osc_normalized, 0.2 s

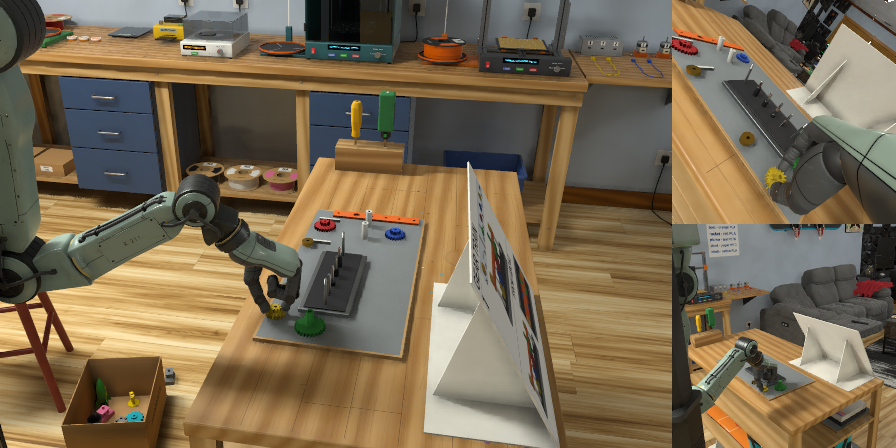R 433 -163 38, 0 0 -100, 92 -40 0, 8, tips 19 37 148, 21 74 150, 8 53 81, -14 50 72. Base. Camera -8 -1076 740, 47 75 -47, 85 -52 1

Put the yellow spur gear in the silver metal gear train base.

[0.001, 0.006, 0.056, 0.000, 0.000, 0.000, 1.00, 0.000, 0.000, 0.000, 0.000, 0.000, 0.000, 0.000, 0.000, 0.000, 0.000, 0.000, 0.000, 0.000, 0.000, 0.000]
